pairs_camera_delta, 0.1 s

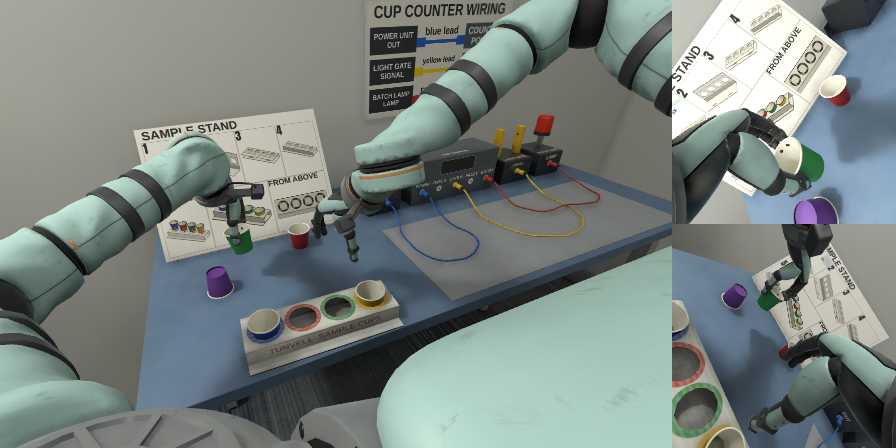R 0 33 555, 5 80 59, -66 -42 62, 73, tips 13 -4 104, 18 82 105, 3 82 105. L -189 15 638, 3 86 51, 13 51 -85, 39, tips 13 -12 105, 18 -64 106, 4 -64 106. Base. Camera 444, -4 -86 -51

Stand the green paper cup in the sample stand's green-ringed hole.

R: position x=+24 y=-13 z=+12 rotation rx=-0.6 ry=+0.5 rz=+0.2 grip=+2 thumb thumb_x=+0 thumb_y=-1 thumb_z=+0 index index_x=+0 index_y=+1 index_z=+0 middle middle_x=+0 middle_y=+2 middle_z=+0 | L: position x=+20 y=+6 z=-11 rotation rx=-0.3 ry=+0.1 rz=-0.1 grip=-15 thumb thumb_x=+0 thumb_y=-2 thumb_z=+0 index index_x=+0 index_y=+2 index_z=+0 middle middle_x=+0 middle_y=+1 middle_z=+0
